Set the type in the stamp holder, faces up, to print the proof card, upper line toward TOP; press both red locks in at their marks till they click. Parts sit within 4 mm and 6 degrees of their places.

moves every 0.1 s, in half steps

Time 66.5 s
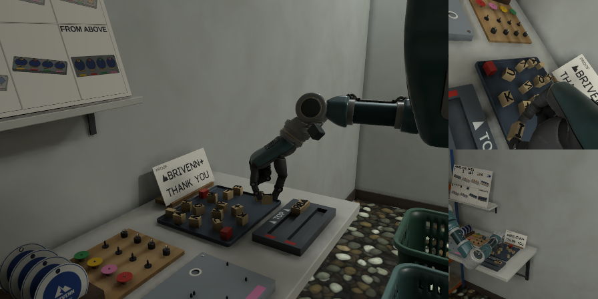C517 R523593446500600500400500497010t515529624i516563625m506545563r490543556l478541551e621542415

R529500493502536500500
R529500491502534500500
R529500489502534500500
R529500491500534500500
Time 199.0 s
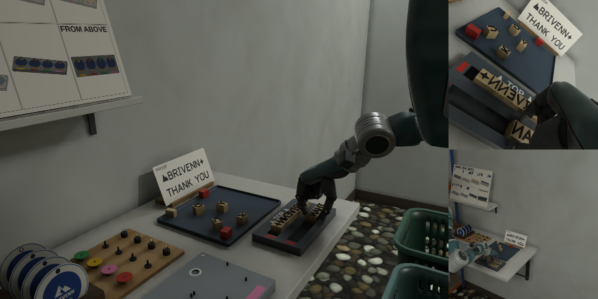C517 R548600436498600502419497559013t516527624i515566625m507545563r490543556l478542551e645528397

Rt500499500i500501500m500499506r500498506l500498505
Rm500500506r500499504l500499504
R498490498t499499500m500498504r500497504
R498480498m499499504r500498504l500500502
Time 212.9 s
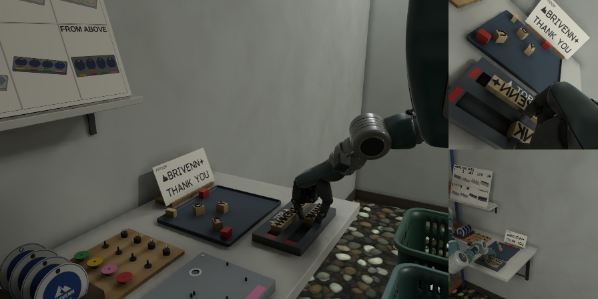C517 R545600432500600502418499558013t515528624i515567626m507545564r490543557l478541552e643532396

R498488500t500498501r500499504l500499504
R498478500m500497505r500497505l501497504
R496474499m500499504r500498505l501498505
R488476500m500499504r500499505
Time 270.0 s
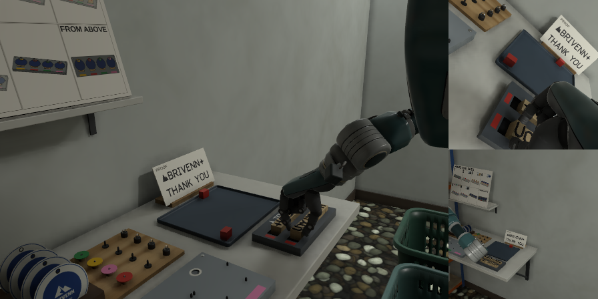C517 R536599418498600504416496555009t516530624i516564625m507545563r490543556l478542551e633521420

Re502496500
R500500502
hold
R500500500
hold
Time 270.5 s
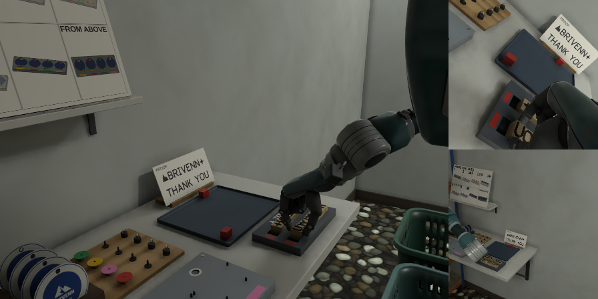C517 R536600419498600504416496555010t516530624i516564625m507545563r490543556l478542551e633521420

hold
Rt500507498i501492498
Rt500503499i500497499
Rt500499500i500501500
Rt500499500i500501500
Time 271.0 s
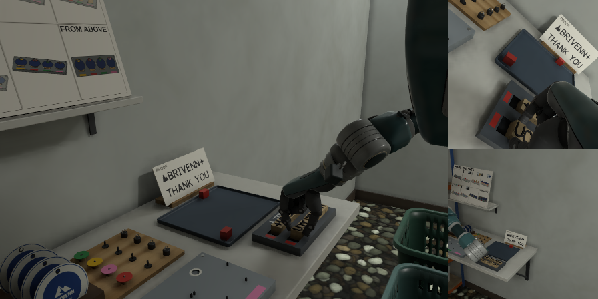C517 R536599419498600504416496555011t516529624i515565625m507545563r490543556l478542551e633521420

Rt500498500i500502500
hold
hold
Ri500501500m500499503r500499502l501499502
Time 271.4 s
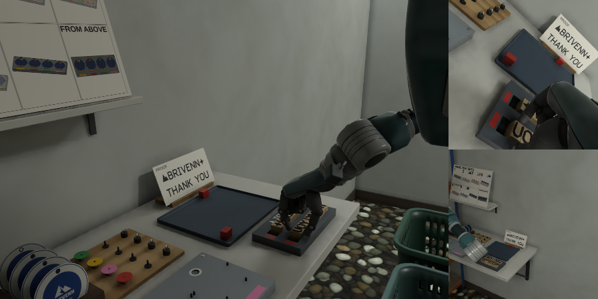C517 R536600419498600504416496555014t516527624i515567625m507545563r490543556l478542551e633521420

Rt500499500m500499507r500499503l500499503
Rm499498507r500500505l501498506
Rm499500503r500500505l500499504
Rm500500502r500499503l500500503
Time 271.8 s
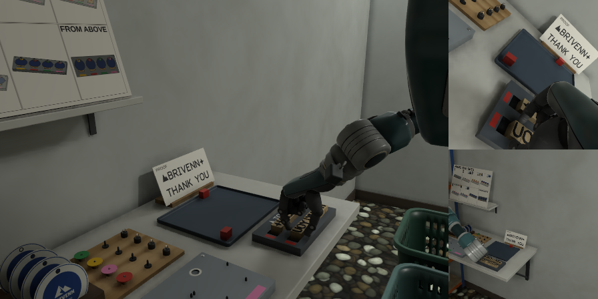C517 R536600419498600504416496555014t516526624i515567625m506543570r490542561l478540556e633521420

R500490498t499500500m500500502r500500502l500500502
R500478498m500500502r500500502
R498472498m500500502
R494472499500496500500m500500502r500500502l500500501
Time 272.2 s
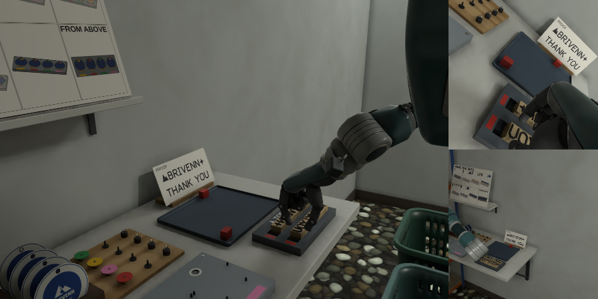C517 R536597419498600504416496555014t515526624i515568625m506543572r490541563l478540558e633518422

R486480498500484500500e484462535
R476490500500472500500t500499500i499501500m500501502r500499502l501499501e470456548
R472498503500466500500l501499501
R472498503500464500500
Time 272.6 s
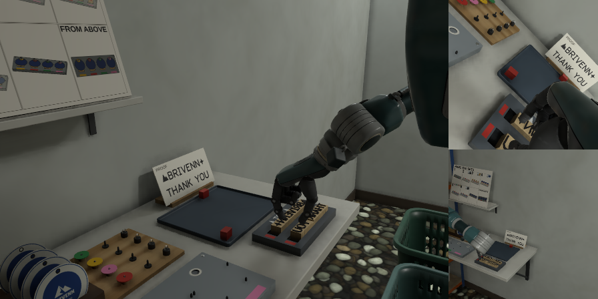C517 R533593419497600503409496542015t515526624i515568625m507543574r490541566l479539559e628510430

R471500499500464500500
R469500497500464500500
R469500499500464498500
R470500501500464498500
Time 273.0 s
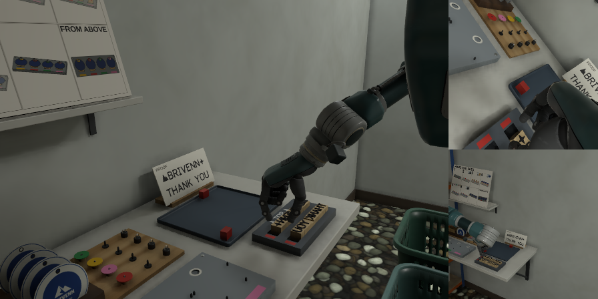C517 R526593420498600502401497513016t515525624i515569625m507544574r490540566l479539560e620506437

R470500501500466500500
R472500501500466500500t500499500i500501500
R472500501500464500500
R470500503500464500500
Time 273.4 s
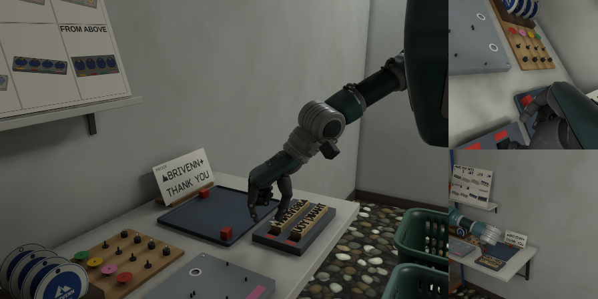C517 R520593420498600502401498487017t515525624i515569625m507544574r490540566l479539560e615507440

R472500503500464498500
R472498501500464498500t500499501
R471498499500464500500
R471498497500464500500
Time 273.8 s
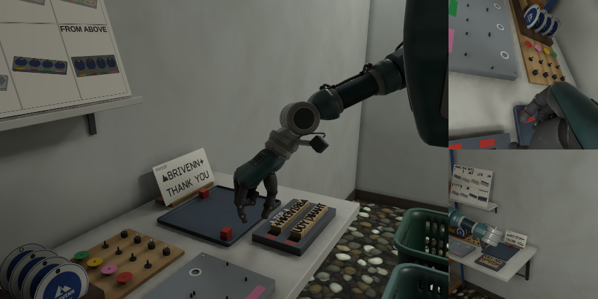C517 R513594422498600501408499461018t514523625i515570625m507544575r490540566l479539560e609513441

R471498499500464500500
R471500499500464500500
R473500499500464498500
R473500499500464498500
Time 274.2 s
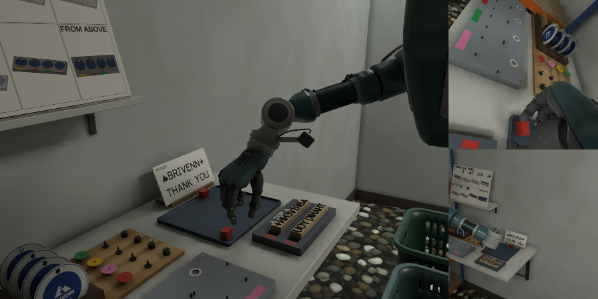C517 R508594422498600500420499441018t515523625i515570625m507544575r490540566l479539560e602521441

R472498501500464500500
R471496499502464500500
R471498499502464500500
R471500499502466498500
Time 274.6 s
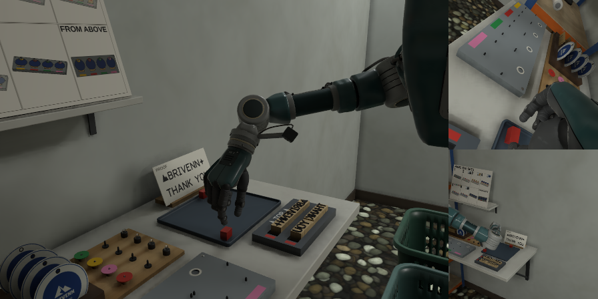C517 R501593422499600500441500419018t515523625i515570625m507544575r490540566l479539560e592528440

R480510499500476498500
R492518499500486500500
R500514498
hold
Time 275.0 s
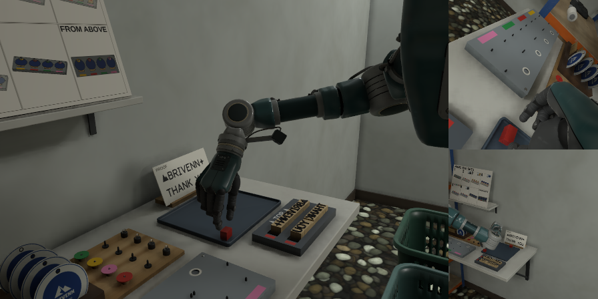C517 R498596423500600500452500412018t515523625i515570625m507544575r490540566l479539560e586532440

hold
hold
R500502498
R502506498
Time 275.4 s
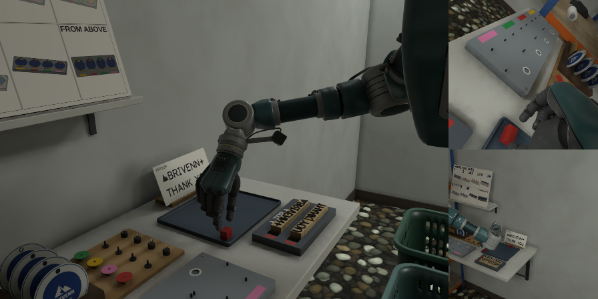C517 R498596423499600500452500412018t515523625i515570625m507544575r490540566l479539560e586532439

R504508499
R504510499
R502508498
R502508498502500498500
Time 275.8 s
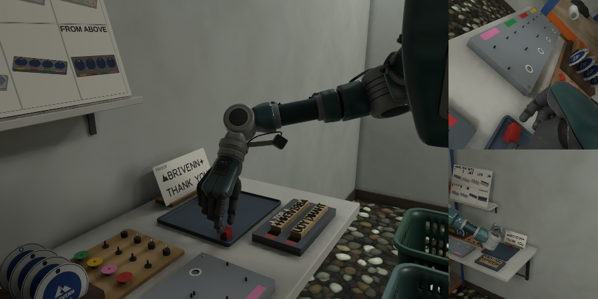C517 R498599423500600500452500412018t515523625i515570625m507544575r490540566l479539560e586533439

R502506498
R500506498500500500500
R502506498
R502506498
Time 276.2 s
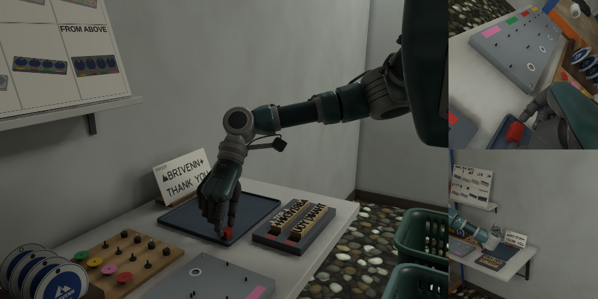C517 R498600423500600500452500412018t515523625i515570625m507544575r490540566l479539560e585533439

R502504498
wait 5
R502498498
hold
hold
hold
R500500498
R500502498t500505500i500497500
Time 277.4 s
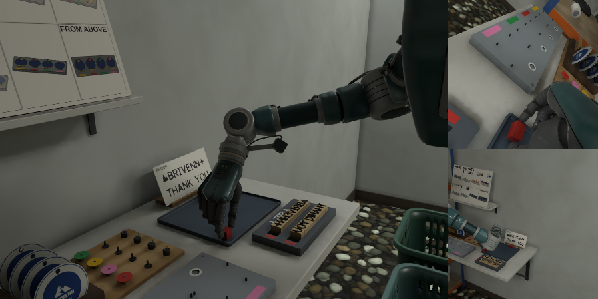C517 R499601423500600500452500412018t515523625i515570625m507544575r490540566l479539560e585533439

R500502498t500507500i500495500
Rt500507500i500495500
Rt500506500i500494500
Rt500503499i500497499
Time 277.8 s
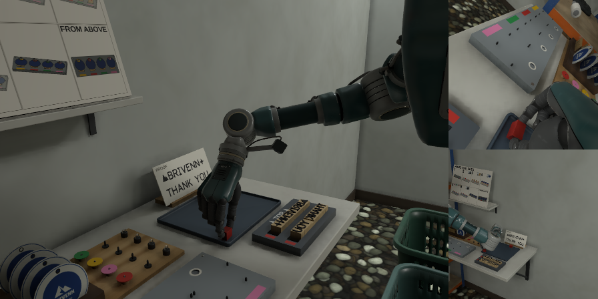C517 R498601423500600500452500412010t515529625i515565626m507544575r490540566l479539559e585534438

Rt501507498i501493498m500500498r500500499l500500499
Rt502511497i502490497m500500497r500500497l500500497
Rm500500497l501500497
Rt501511497i502489497m500500497r500500497
Ri501489497m500500497r500500497l501501497
R499488496m500500497
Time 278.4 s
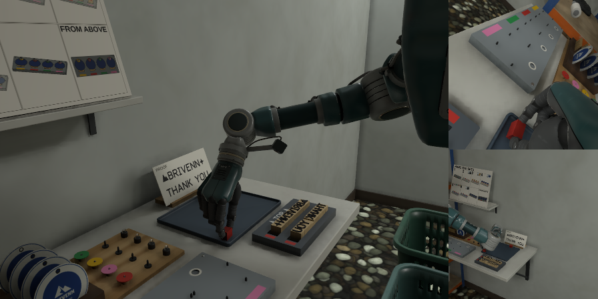C517 R498601423500600500452500412009t515531625i515565625m507544570r490540562l480539556e585534438

R501476494m500500497r500500497l500500498
R501470496m500500497r500500497l500500498
R504470497
R502470498500502500500m500500497r499501498l500501498
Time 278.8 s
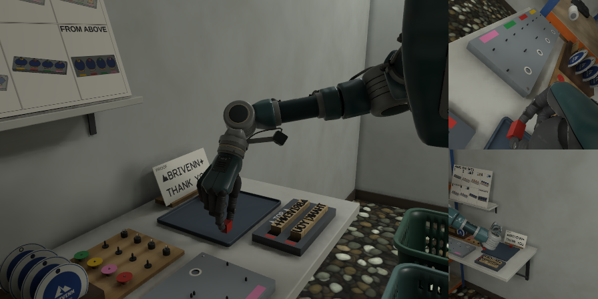C517 R499596423500600500452500412009t515531625i515565625m507544566r491540558l479540553e586531440

R504474497500506500500
R513484496500518500500
R523494492500528500500m500501498r500501499l500501499
R527498491500534500500
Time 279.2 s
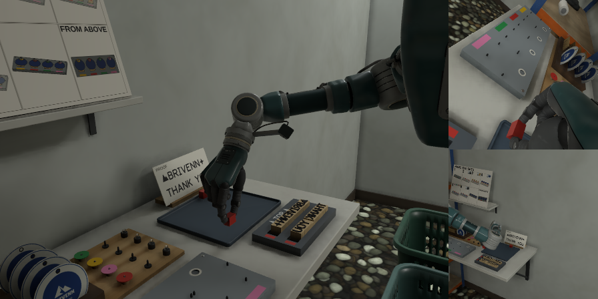C517 R501592422500600500441500419009t515531625i515565625m507544564r490541557l479541551e592528440

R525498492500536500500
R525500492500536502500r500501499l500501500
R527500489500534502500
R527500491500534500500
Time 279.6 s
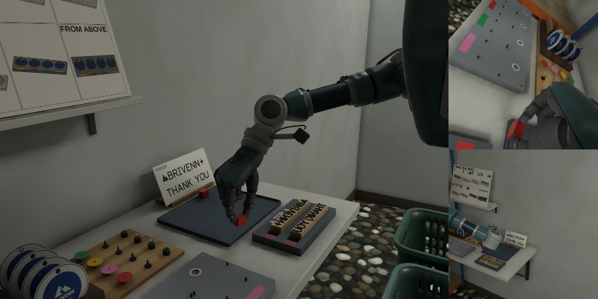C517 R506592421500600500424500435009t515531625i515565625m507545563r490542556l478542551e602522441

R527500491500534500500
R525500490502534500500
R525500490502536500500
R525500490500536502500
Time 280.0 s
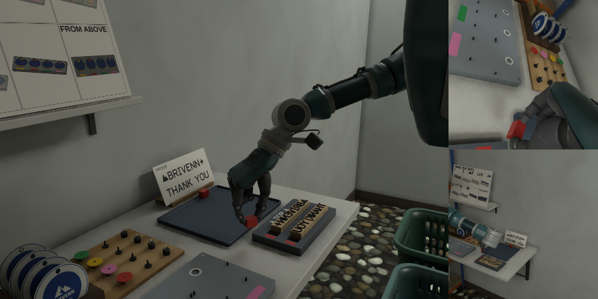C517 R512593419500600501409501460009t515531625i515565625m507545563r490543556l478542551e609515441

R525500490500534502500
R525500490500534500500
R525500492500536500500
R525500492500536500500
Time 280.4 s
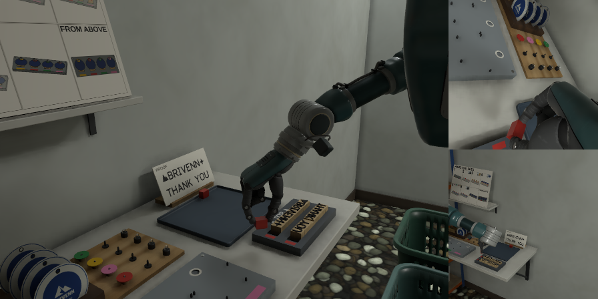C517 R517593418500600501401500485009t515531625i515565625m507545563r490543556l478542551e614510440

R525500490500536500500e515486495
R525500490502536500500
R525500492502536500500
R527500491500536500500
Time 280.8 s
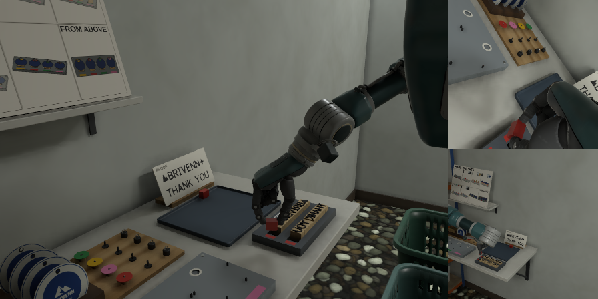C517 R523593416500600502401500511009t515531625i515565625m507545563r490543556l478542551e617509438

R527500491500534500500
R525500492502534500500
R525498492502536500500t500510497
R525496492500536500500
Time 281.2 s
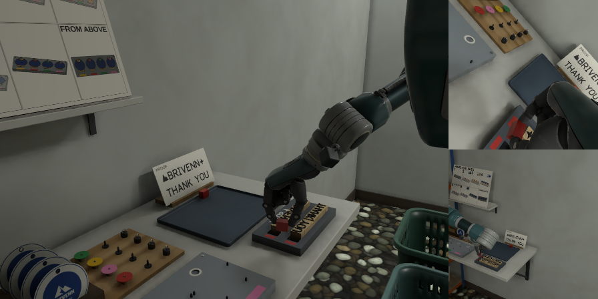C517 R529593415500600502407499537009t515531625i515565625m507545563r490543556l478542551e621510436

R525498492500534500500
R521506492502528500500
R515514493502520500500
R508522497500512498500
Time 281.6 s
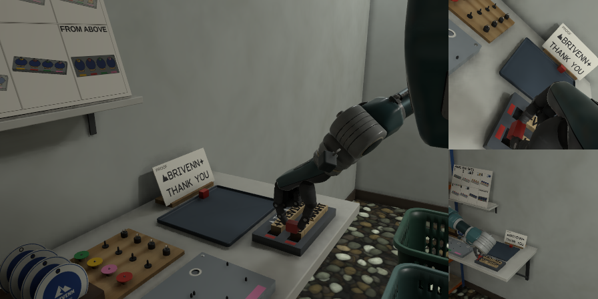C517 R533594414500600502417499555009t515531624i515565625m507545563r490543556l478542551e624515431

R502524498500504498500
R500516498
hold
hold
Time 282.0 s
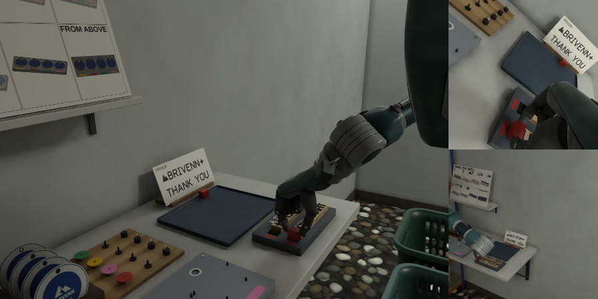C517 R534597414501600502418500557009t515531624i515565625m507545563r490543556l478542551e625519429

hold
hold
hold
R498500498
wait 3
R500500500500500502500
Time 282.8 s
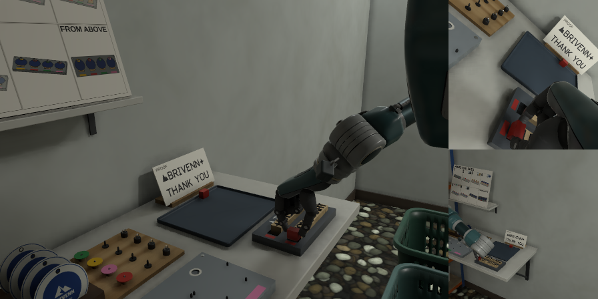C517 R533597414501600502418500557009t515531624i515565625m507545563r490543556l478542551e625519429

R501502504499502504500
R503504504499502504500
hold
R500500498500500502500
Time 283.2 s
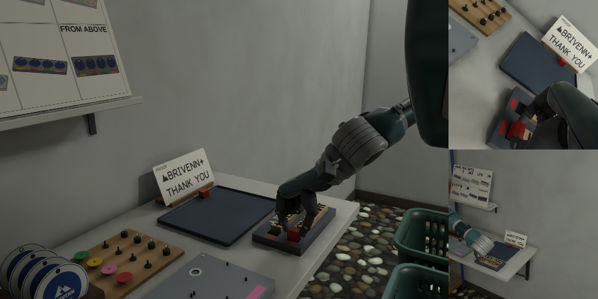C517 R534598415498600501418498558009t515531624i515565625m507545563r490543556l478542551e626518429

hold
hold
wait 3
R498502498
R498504498
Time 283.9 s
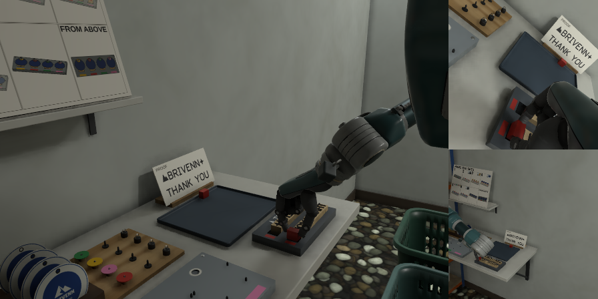C517 R533598415498600501418498558009t515531624i515565625m507545563r490543556l478542551e626518429

hold
R500504498
R500504500
R500504500
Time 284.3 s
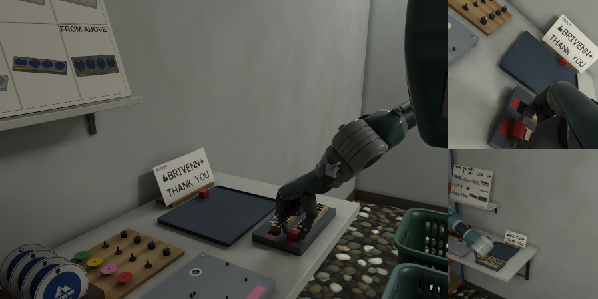C517 R534599415498600501418498558009t515531624i515565625m507545563r490543556l478542551e626518429

hold
R500502498
R500502498
hold
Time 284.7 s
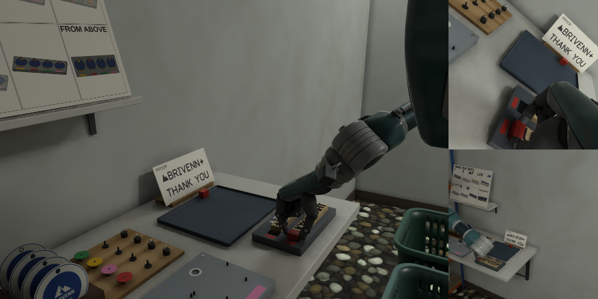C517 R534600415498600501418498558009t514531624i515564625m507545563r490543556l478542551e626519428

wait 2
Rt500505499i501494499
Rt501500500i500499500
Rt500499500i500501500
Rt500498500i500502500
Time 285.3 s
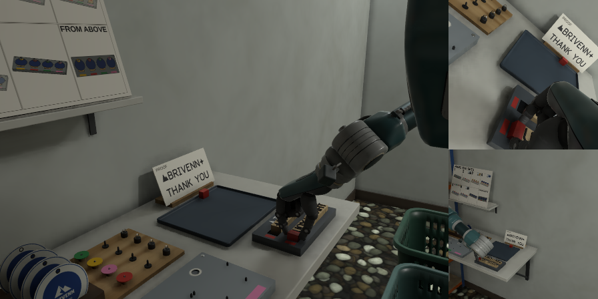C517 R534600415498600501418498558010t515530625i515565626m507545563r490543556l478542551e626519428

Rt500498500i500503500
Rt500497500i500503500
Rt500497500i500501500m500499505r500498503l500500502
Rm500498507r500498506l501498505
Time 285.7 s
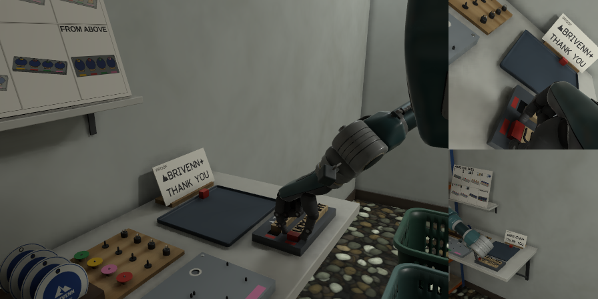C517 R534600415498600501418498558015t515526625i515568626m507545564r490542557l478542551e626519428

Rm500498508r500498506l501497504
Rm499500505r500500502l500498504
Rm499501504r500500502l500500503
Rm500500502r500500502l500500503
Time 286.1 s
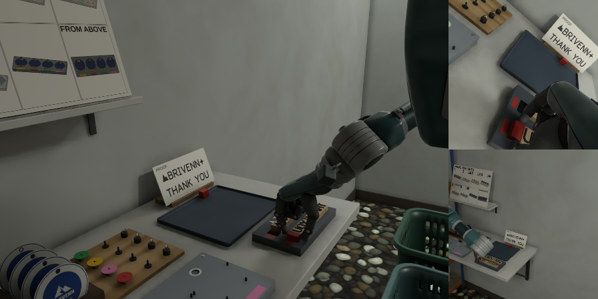C517 R534600415498600501418498558015t515526625i515568626m506543572r490540562l478539557e626519428

Rm500500502
Rr500500502
Rr500500502l500500501
R498494498
R498484498
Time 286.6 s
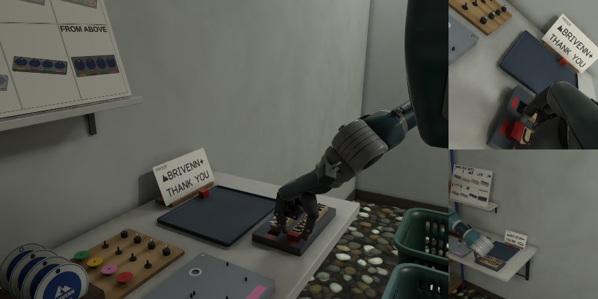C517 R534599415498600501418498558015t515526625i515568626m506543574r490540566l478539559e626518429

R498476498
R500476498
R491478506502492500500
R477484522502480498500
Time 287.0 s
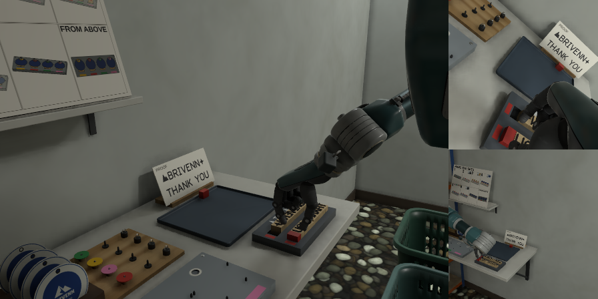C517 R533594416498600501417497556015t515526625i515568626m506543574r490540566l478539560e625514432

R468492536502472498500
R463498543504468497500
R461500543504468497500i500501500
R459500546504468499500
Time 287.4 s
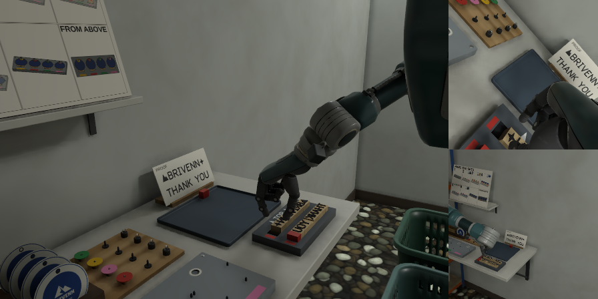C517 R525594425500600503407499536015t515526625i515569626m506543574r490540566l478539560e619508437

R459498546504466499500t501499500
R459498544504466499500
R459498542504466499500t500499500
R462500541504466499500
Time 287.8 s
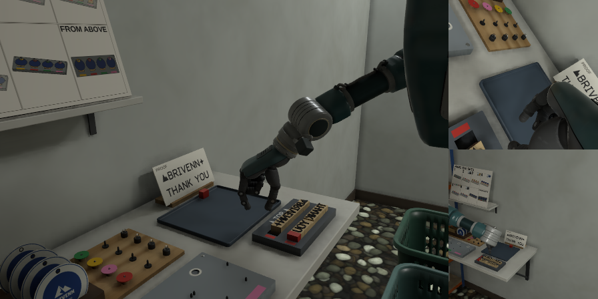C517 R515594436500600506400499508017t515525625i515569626m506543574r490540566l478539560e614509440

R465500543504466499500t500499500
R463498545504466501500
R463498543504466501500i500501500
R464498541504466501500
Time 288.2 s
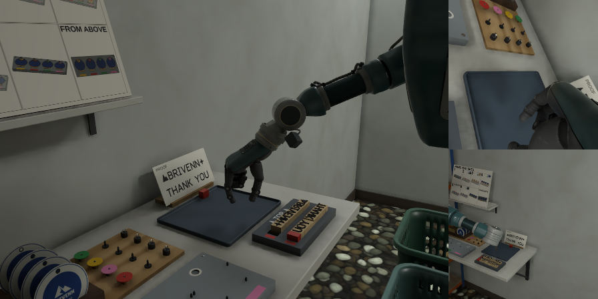C517 R508594446498600508401499486017t515524625i515570626m506543574r490540566l478539560e608512442

R464498541504466501500
R465498543504466501500
R463498543504466501500
R461498543504466501500
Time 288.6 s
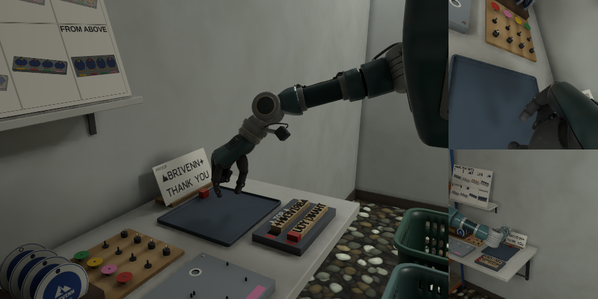C517 R499594457495599510409499459018t515524625i515570626m506543574r490540566l478539560e599520442

R463498543504464501500
R465500547506464501500
R465500547507466503500
R463498545505466503500
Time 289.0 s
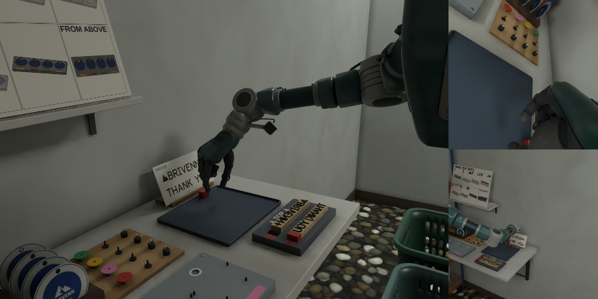C517 R491594467490599511423499437018t515524625i515570626m506543574r490540566l478539560e584528442

R463498543504466501500
R465498543504466501500
R471504533504474501500
R483512517502484502500
